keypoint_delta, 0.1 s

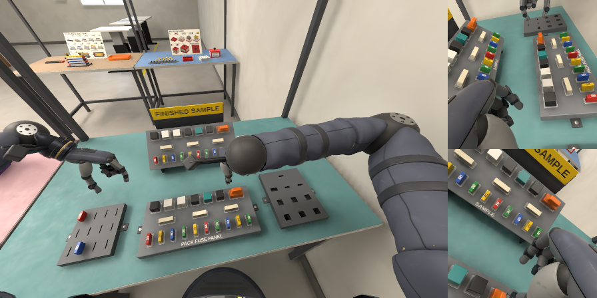R 8 393 283, -1 100 0, -15 0 99, 25, tips 15 19 124, 15 75 125, 7 43 74, -10 40 66, -22 39 60. L -354 411 256, 20 91 -37, -87 0 -49, 42, tips 15 -8 124, 15 -86 125, 6 -44 74, -10 -40 66, -22 -39 59. Base. Head 0 45. Camera 552, 0 71 71, 100 0 0

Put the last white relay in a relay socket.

R522497506501500505503500496t500500500i500499500m500500500r500500500l500500500 L500500500503501502495501498t500500500i500500500m500500500r500500500l500500500 B500500500
